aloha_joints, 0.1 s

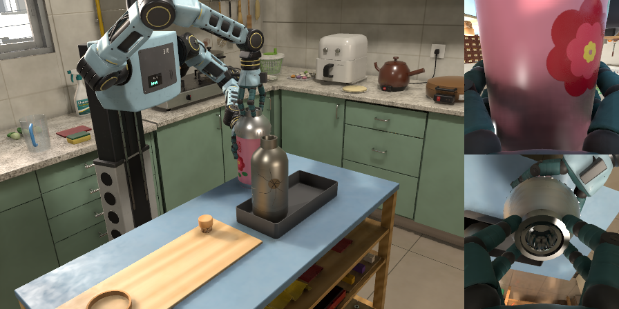R joints 133 -1 -129 87 -39 64 149, 444 29 258, 0 0 -100, -2 100 0, 42, tips 19 -28 130, 19 30 130, -19 31 131, -19 -30 131. L joints 23 54 -68 122 -34 -19 -11, 443 32 123, 67 -69 -26, 72 70 0, 106, tips 18 61 131, 19 -62 131, -19 -64 130, -19 63 131. Torso joints 792. Base. Camera 968 -1138 627, -43 82 -38, 90 44 -5
[0.399, 0.945, -1.191, 2.126, -0.593, -0.331, -0.198, 0.95, 0.018, 0.061, 0.131, 0.019, -0.062, 0.131, -0.019, -0.064, 0.130, -0.019, 0.063, 0.131, 2.316, -0.024, -2.254, 1.516, -0.672, 1.113, 2.595, 0.37, 0.019, -0.028, 0.130, 0.019, 0.030, 0.130, -0.019, 0.031, 0.131, -0.019, -0.030, 0.131, 0.792, 0.000, 0.000, 0.000]

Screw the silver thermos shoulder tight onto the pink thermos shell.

[0.398, 0.946, -1.191, 2.130, -0.591, -0.335, -0.197, 0.82, 0.018, 0.028, 0.134, 0.020, -0.024, 0.134, -0.018, -0.017, 0.133, -0.018, 0.029, 0.135, 2.317, -0.025, -2.252, 1.516, -0.673, 1.114, 2.594, 0.24, 0.019, -0.019, 0.128, 0.019, 0.014, 0.126, -0.018, 0.016, 0.127, -0.018, -0.016, 0.127, 0.792, 0.000, 0.000, 0.000]
